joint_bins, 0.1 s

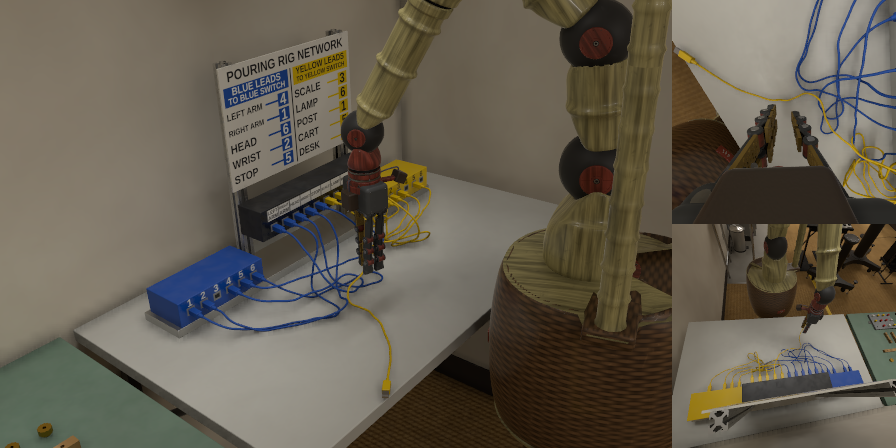R joints -5 6 30 115 -1 29 -50, 455 35 142, 0 -1 -100, 83 -56 1, 24. Torso joints 252. Base. Camera -66 1212 864, 40 -80 -44, -90 -42 -6

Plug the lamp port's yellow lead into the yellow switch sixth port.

120 128 130 130 128 124 122 46 128 128 128 128
